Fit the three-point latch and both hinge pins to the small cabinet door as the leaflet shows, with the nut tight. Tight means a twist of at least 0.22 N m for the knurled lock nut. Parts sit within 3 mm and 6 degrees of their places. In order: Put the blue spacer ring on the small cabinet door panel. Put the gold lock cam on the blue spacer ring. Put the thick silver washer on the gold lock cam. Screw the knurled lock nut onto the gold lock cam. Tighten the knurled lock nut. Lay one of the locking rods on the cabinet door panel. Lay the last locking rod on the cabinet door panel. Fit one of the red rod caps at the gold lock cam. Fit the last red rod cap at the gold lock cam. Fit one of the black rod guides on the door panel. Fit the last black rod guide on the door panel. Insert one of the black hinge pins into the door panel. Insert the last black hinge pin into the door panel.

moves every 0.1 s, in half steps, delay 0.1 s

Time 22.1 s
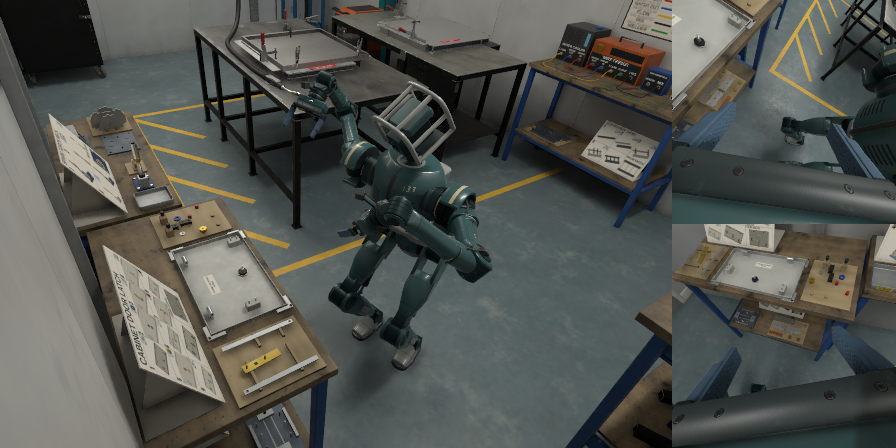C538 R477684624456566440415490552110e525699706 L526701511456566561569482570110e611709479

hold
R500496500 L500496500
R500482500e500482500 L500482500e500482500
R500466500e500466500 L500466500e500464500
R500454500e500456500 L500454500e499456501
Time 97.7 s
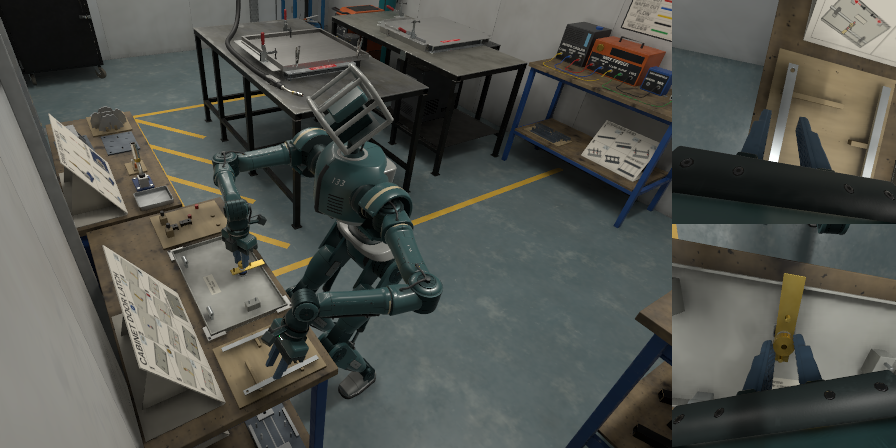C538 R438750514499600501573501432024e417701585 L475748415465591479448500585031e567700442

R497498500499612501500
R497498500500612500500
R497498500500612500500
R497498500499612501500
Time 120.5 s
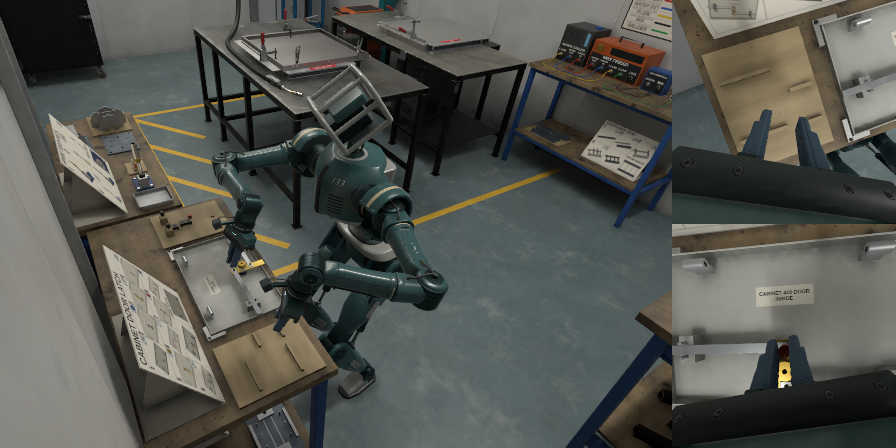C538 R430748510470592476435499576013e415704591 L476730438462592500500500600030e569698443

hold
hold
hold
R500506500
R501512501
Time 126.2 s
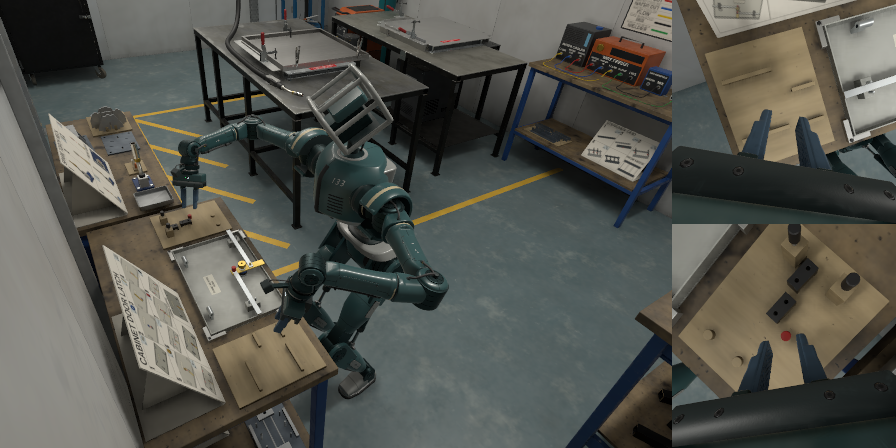C538 R378750586497592462400500508030e429702663 L476730437462592500499499600030e570697443

R497536486
R500526489
R500514494
hold
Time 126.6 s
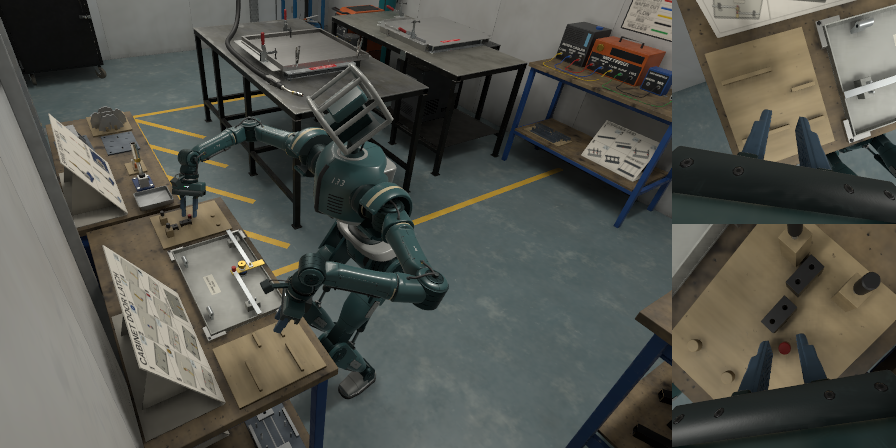C538 R378757583497592462400500508030e428704661 L476730437462593500499499600030e570697443

R500500500
hold
R500500500500500500470
R500500500
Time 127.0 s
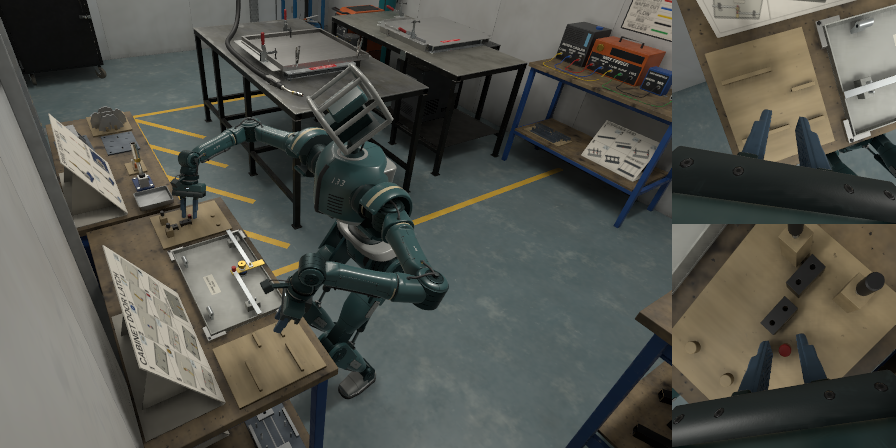C538 R378758583497592462400500508029e428704661 L476730437462592500499499600030e570697443

hold
hold
R501496501
R501478507501502499500
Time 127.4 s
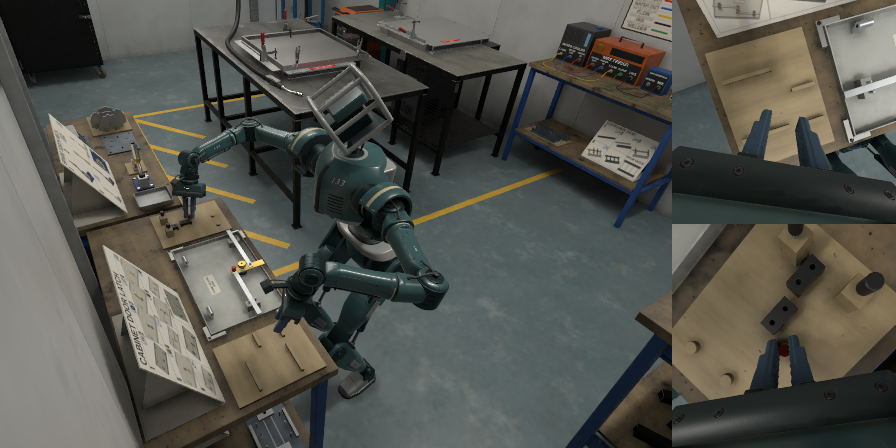C538 R378758583497592462400500508013e428704661 L476730437462592500499499600030e570697443

R507458510501506499500
R530446491503514500500
R553444466503524500500
R568462443504528499500
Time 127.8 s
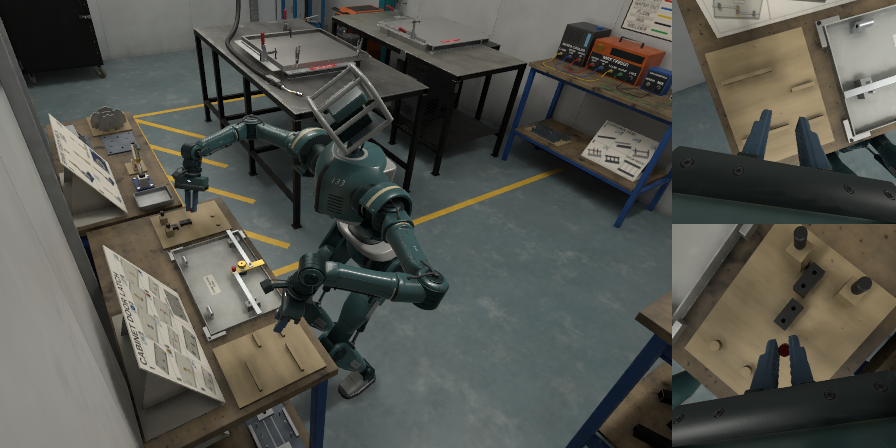C538 R382749582494593464401500516013e429702663 L476730437462592500499499600030e570697443

R573482429503530497500
R572496422503530497500
R572500422501530499500
R572500422501530499500e462500440
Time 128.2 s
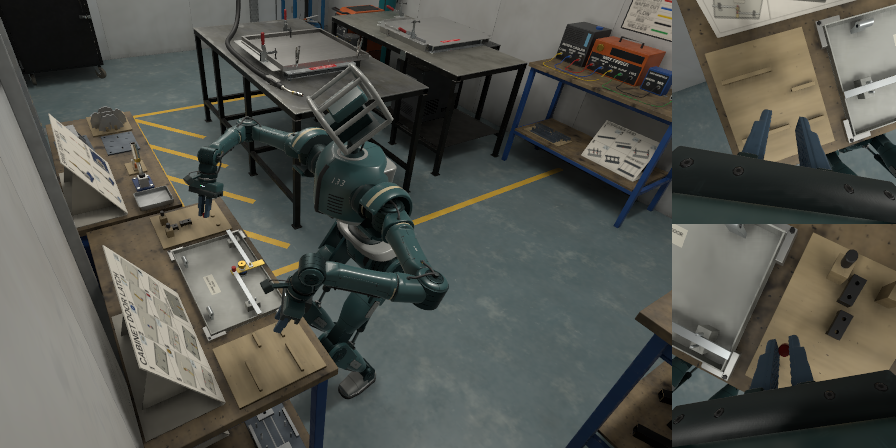C538 R398745567486594468407499538013e425702658 L476730437462593500499499600030e570697443

R572500422500530500500
R571500421500530500500
R571502421500530500500
R569500422500530500500
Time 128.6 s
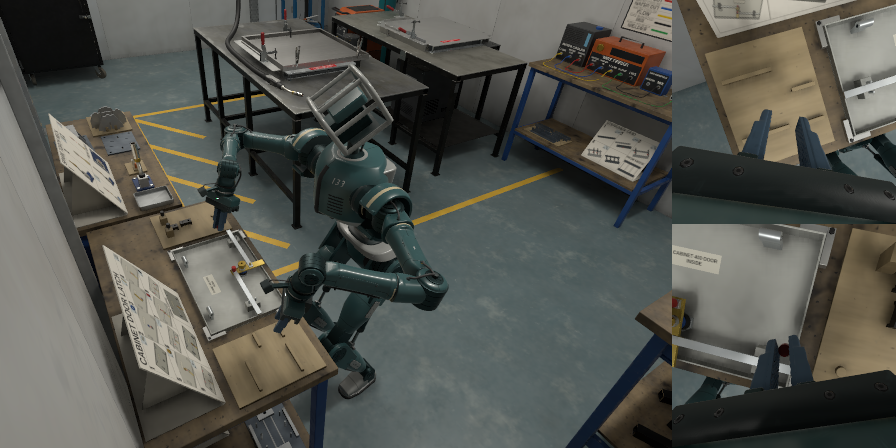C538 R413745549479594472418498557013e417702641 L476730437462592500499499600030e570698443

R569500422499530501500
R569502422499530501500
R569502422497530503500
R569504422497530503500e509496374
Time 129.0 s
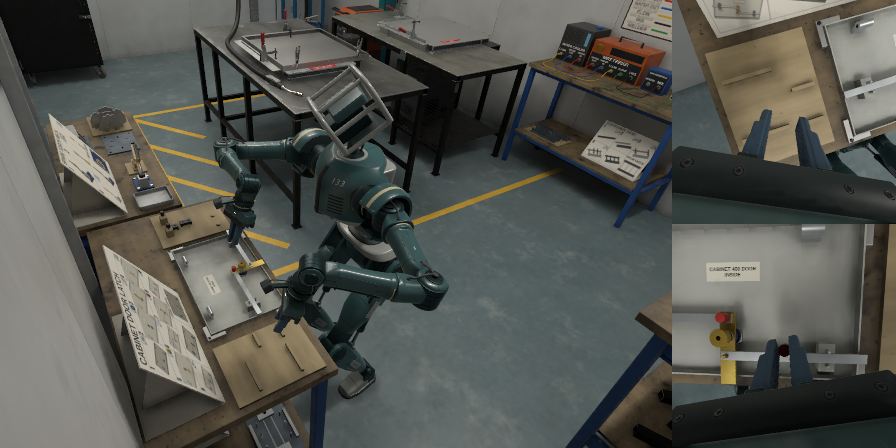C538 R429745532472593477433498574013e412703615 L476730437462593500499499600030e570698443

R566506428496528501500
R549510444496520501500
R530516465499512501500
R513514485499506501500
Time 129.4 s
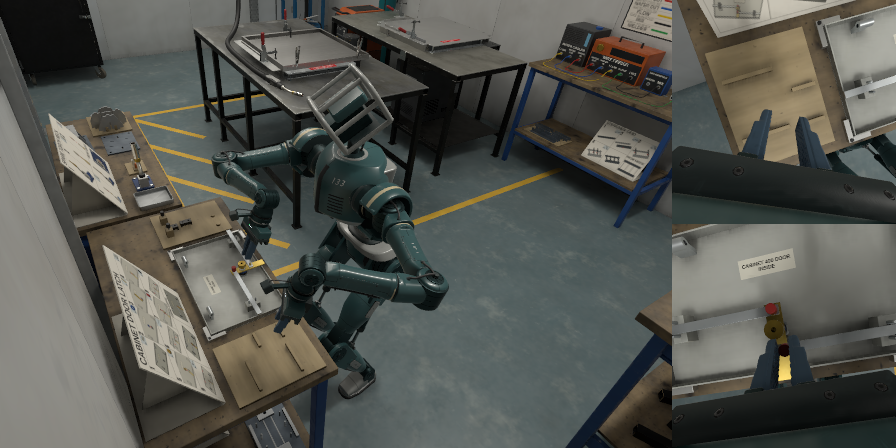C538 R441747518466592481447498585013e415703590 L476730437462593500499499600030e570697443

R504508496
hold
hold
hold
R499506501
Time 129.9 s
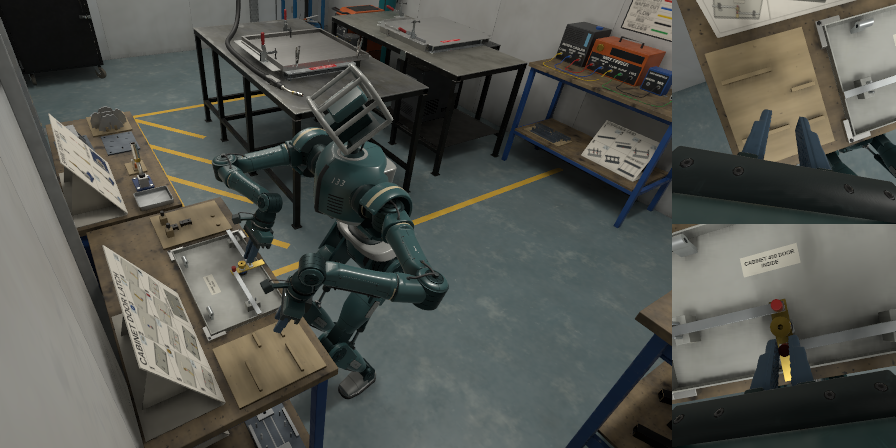C538 R442748517465592481449499586013e417704587 L476730437462592500499499600030e570697443

R499512501
R500514500
R500512500
R500508500
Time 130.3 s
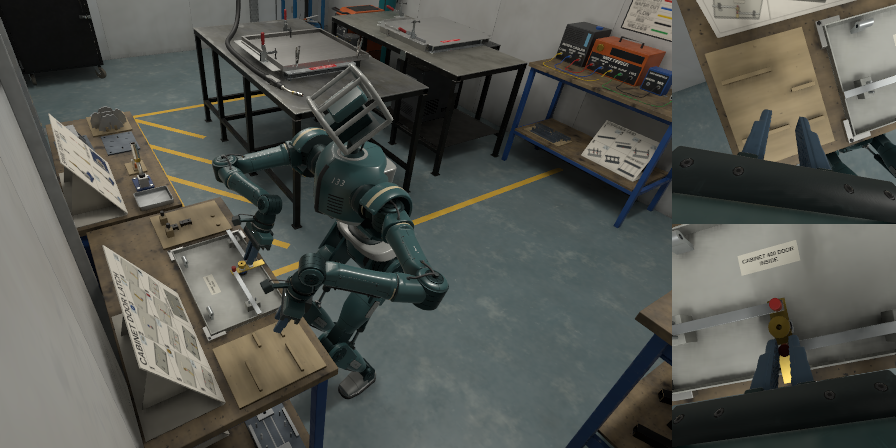C538 R442750517465592481449499586013e417706587 L476730437462592500499499600030e570698443

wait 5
R499500501
hold
hold
R499506501
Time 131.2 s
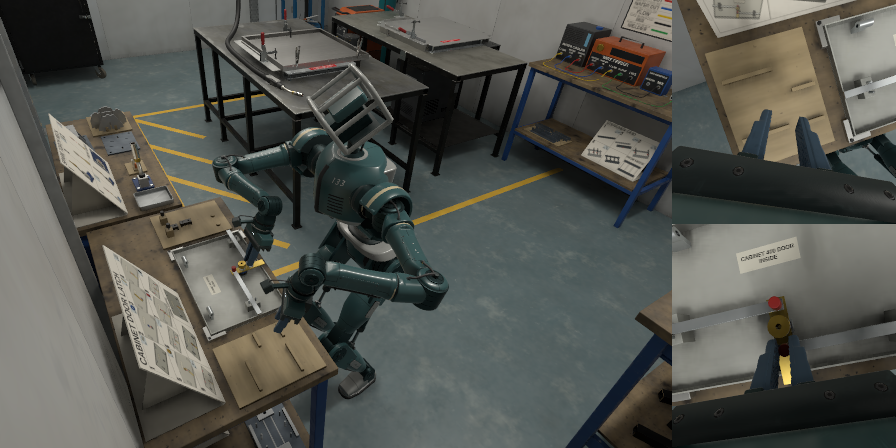C538 R442751517465592481449499586013e417706588 L476730437462592500499499600030e570698443

R499512501
R499514501
R499516501
hold
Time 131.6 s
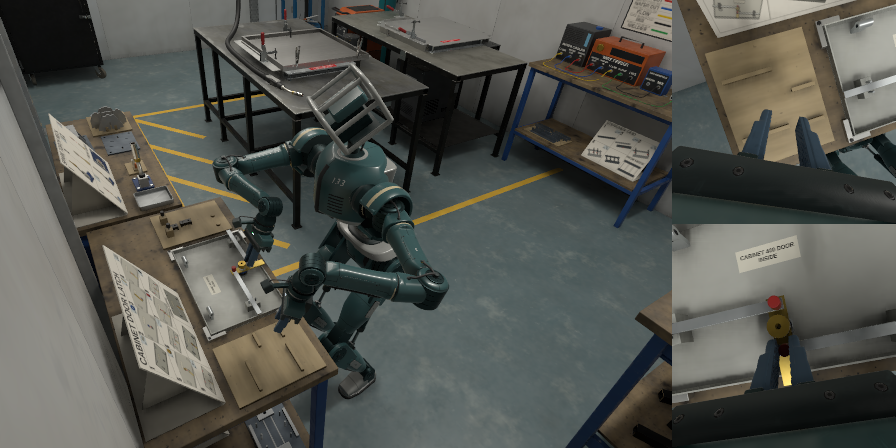C538 R442752517465591480449499586013e417707588 L476730437462592500499499600030e570697443

hold
R496506501
R496498501
R497496503
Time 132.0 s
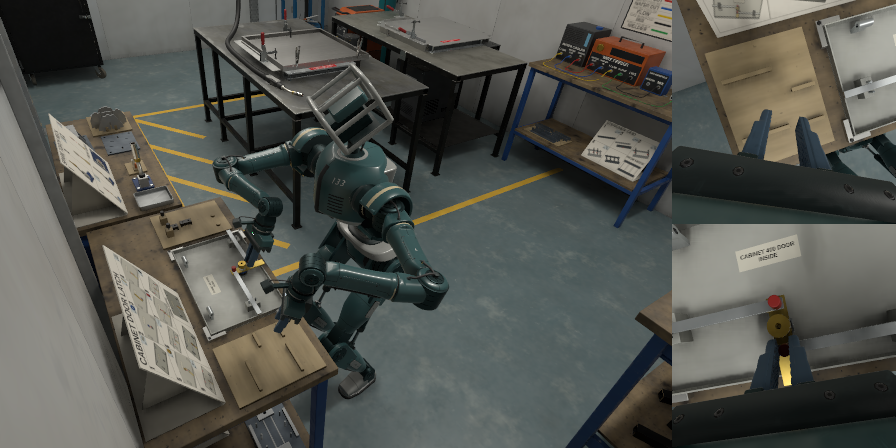C538 R442752517465592480449499586013e417707588 L476730437462592500499499600030e570698443

hold
hold
R496496501500502500523
hold
R499496501
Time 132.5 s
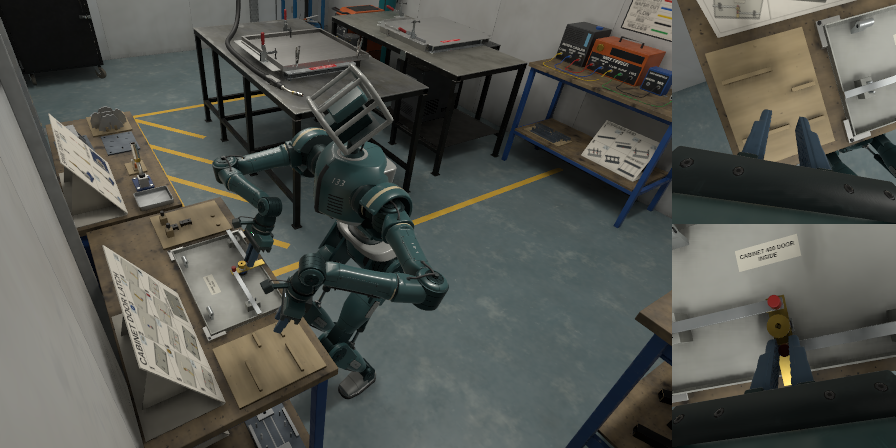C538 R442752517466592481449499586015e417707588 L476730437462592500499499600030e570698443

hold
hold
hold
R496492504
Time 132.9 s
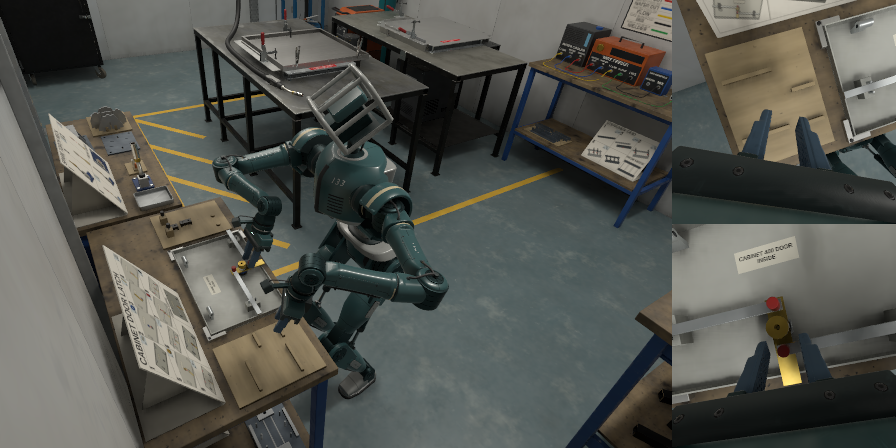C538 R442752517465592481449499586036e417707588 L476730437462592500499499600030e570697443

R490474510
R471466525
R447472548
R427482565
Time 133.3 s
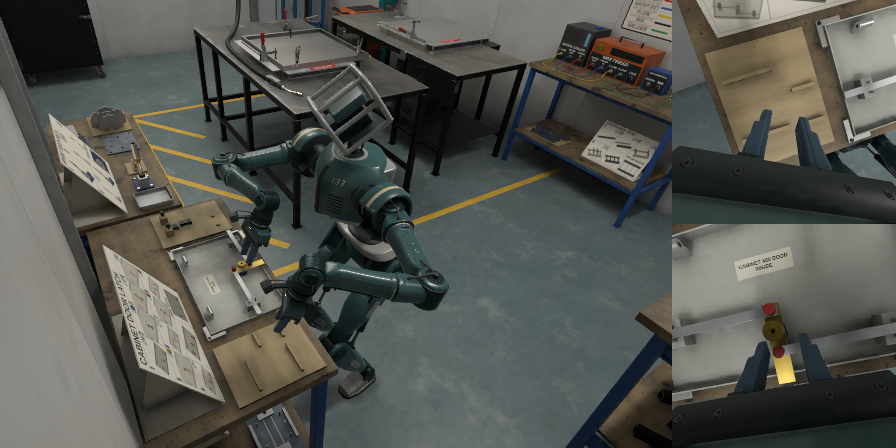C538 R439747520465592481449499586036e415704592 L476730437462592500499499600030e570697443

R421492571
R421498571
R421500571
R419500569e508492598
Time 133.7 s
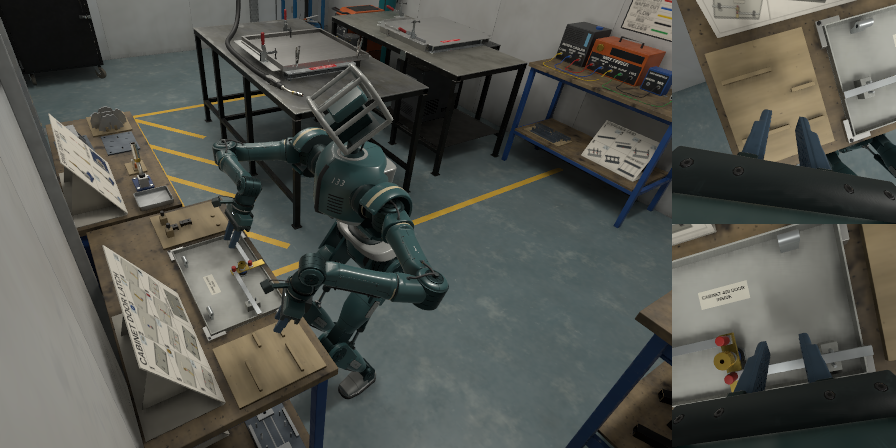C538 R422745535466592481449499586036e412703614 L476730437462592500499499600030e570698443

R419500569e514490598
R421498571
R421500571
R419500569500502503500
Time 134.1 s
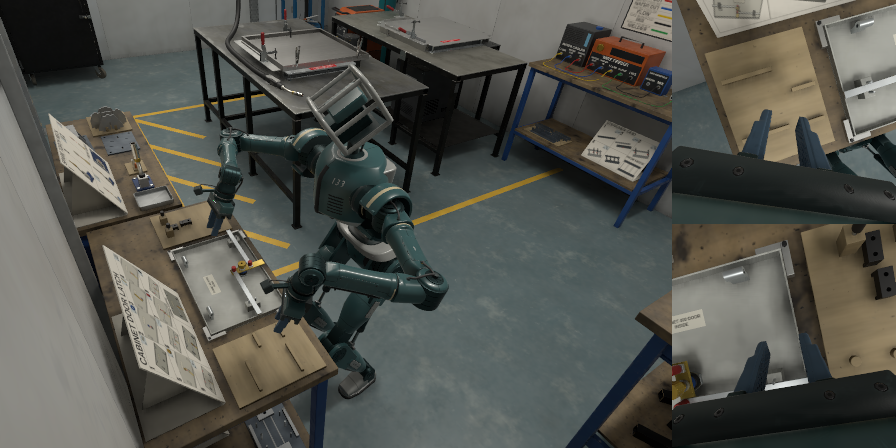C538 R405745550466592481449499586036e414702635 L476730437462592500499499600030e570698443

R419500569
R419502569
R421504568
R432508557
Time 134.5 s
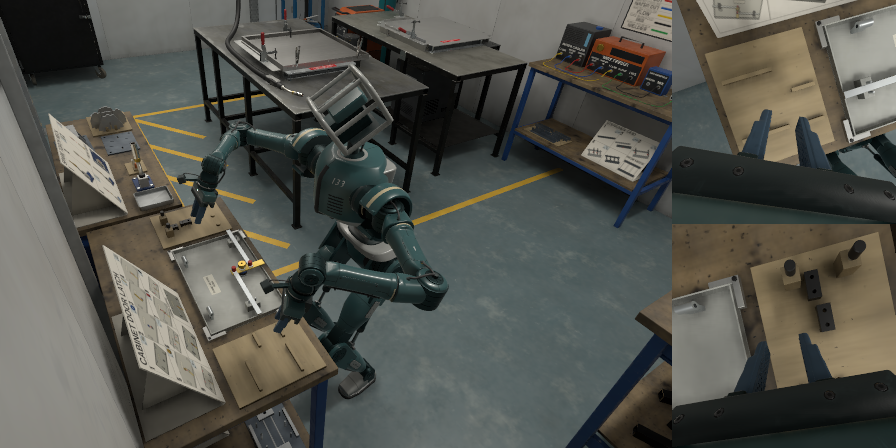C538 R389745564465592481450499586036e420702649 L476730437462592500499499600030e570698443

R454512539
R476512521
R489506508
hold
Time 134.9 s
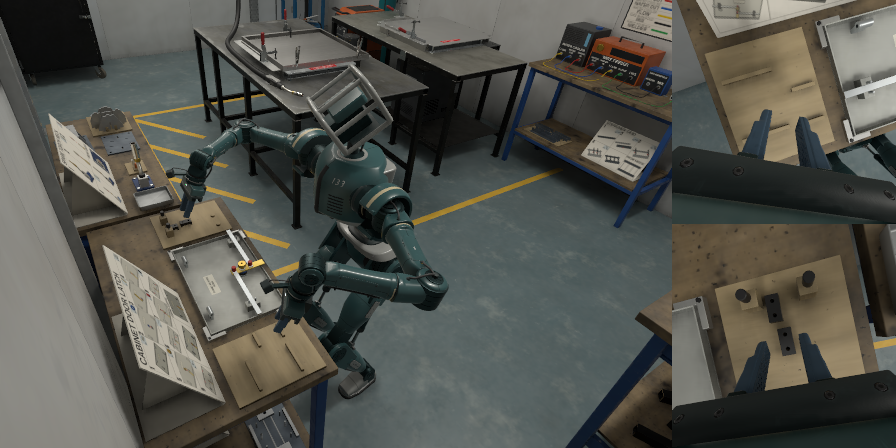C538 R376747575465592481450499586036e423702655 L476730437462592500499499600030e570698443

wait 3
R501500499
hold
R501500499
hold
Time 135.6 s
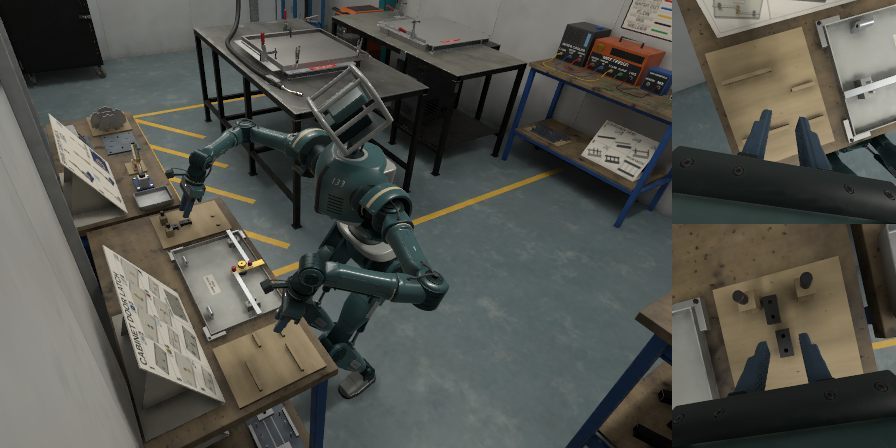C538 R376747575465592481450499587036e423702655 L476730437462592500499499600030e570698443

hold
hold
R500520497e500500500
R499540496e497502494
R494546494
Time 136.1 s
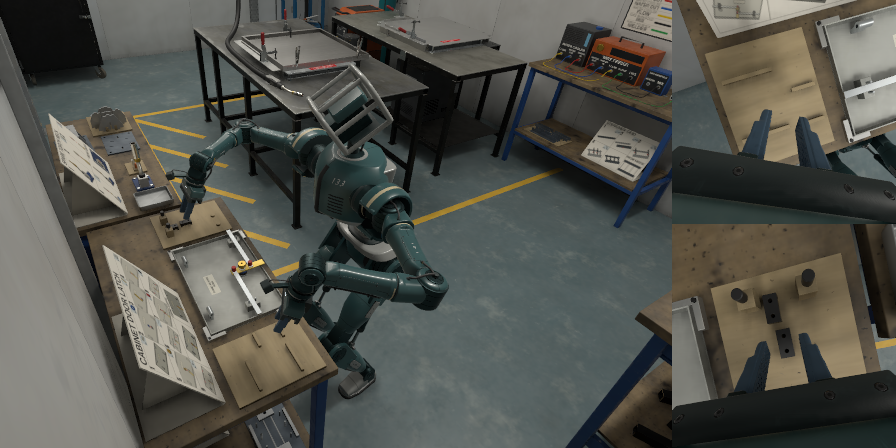C538 R376750575465592481450499586036e423702655 L476730437462592500499499600030e570698443

R493540496
R496524499
hold
R500500500
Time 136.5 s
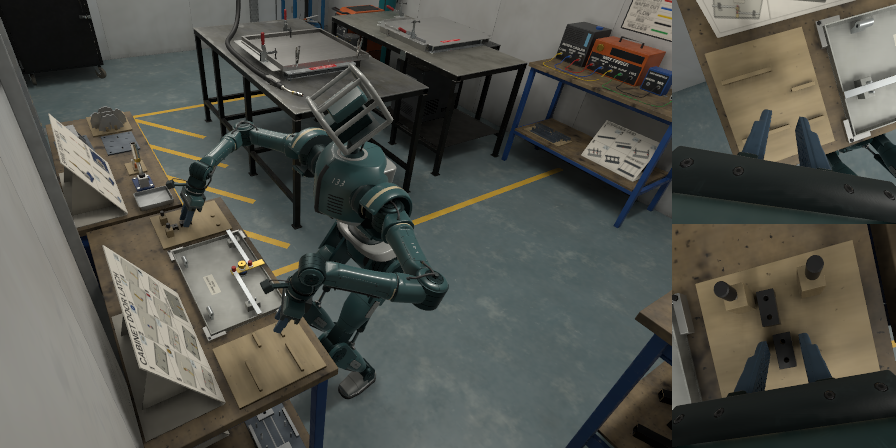C538 R375757574465592481450498586036e423704654 L476730437462593500499499600030e570698443

hold
R500500500500500500464
hold
hold
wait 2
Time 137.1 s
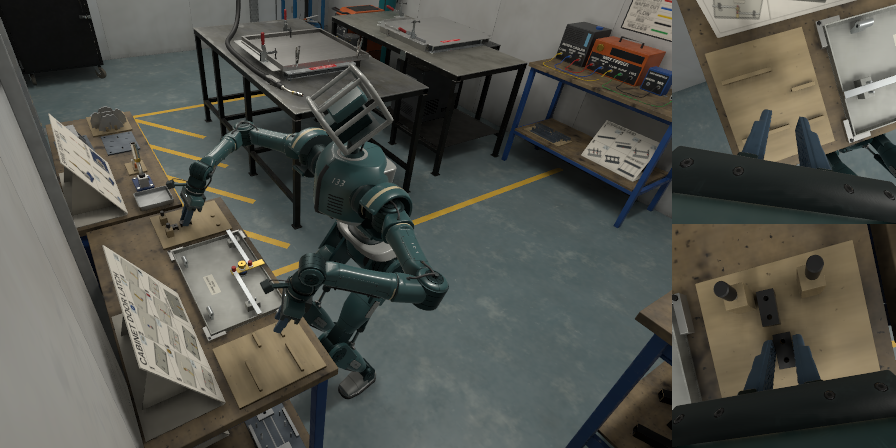C538 R375757574465592481450498586022e423704654 L476730437462592500499499600030e570698443

hold
R500496500
R503478497
R507456490
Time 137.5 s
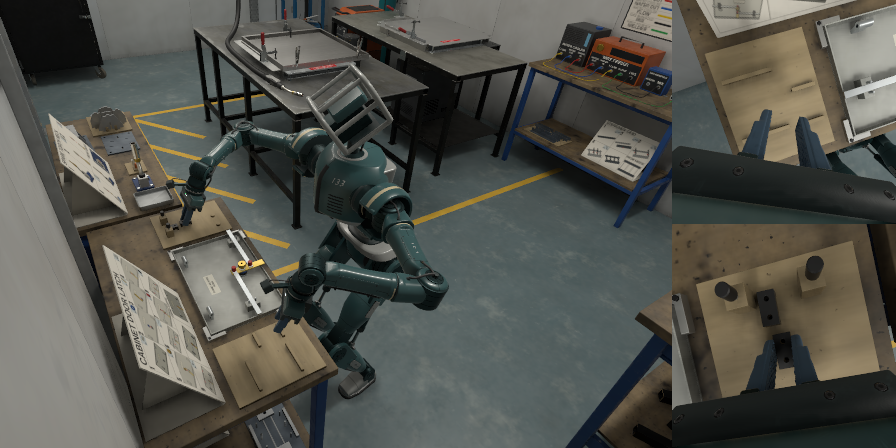C538 R375757574465592481450498586019e423704654 L476730437462592500499499600030e570698443

R526448467
R546452441
R559468423
R564484416
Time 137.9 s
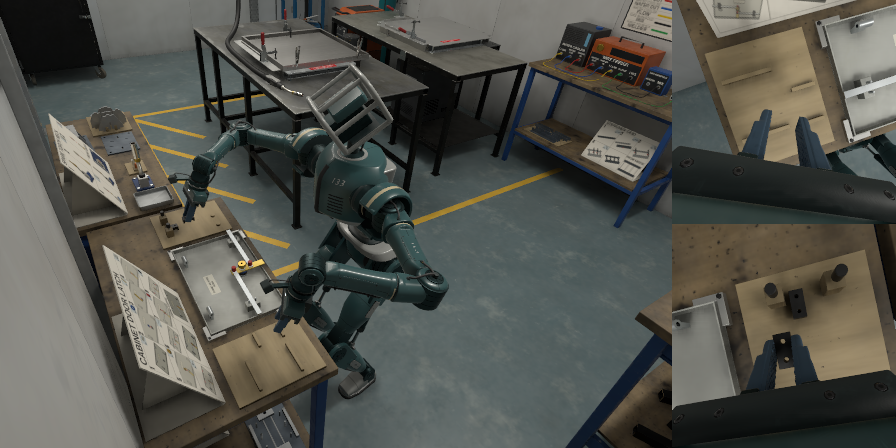C538 R381747567465592481450499587019e420702649 L476730437462592500499499600030e570698443

R565494415e472500427
R568498415e475496422
R568502415
R565502415
